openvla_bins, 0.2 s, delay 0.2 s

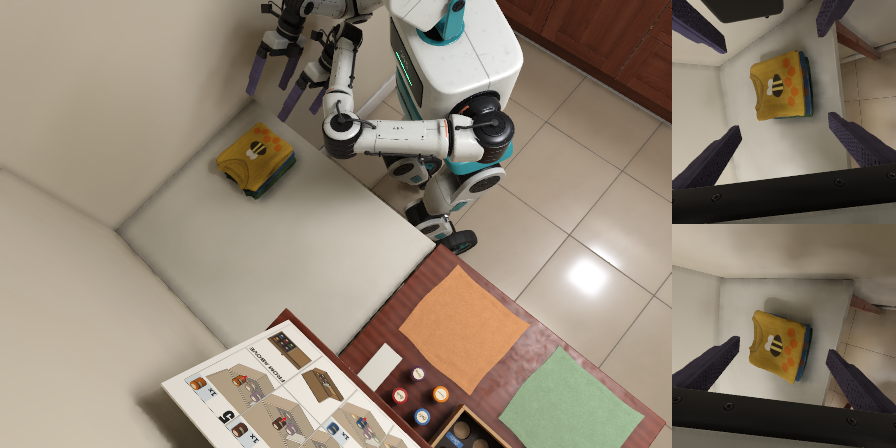R -199 -395 1386, -41 69 60, 57 -33 75, 128. L -104 -314 1349, -51 58 63, 57 -32 75, 128. Base. Camera 1348, -11 -32 -94

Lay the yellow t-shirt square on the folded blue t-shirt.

done
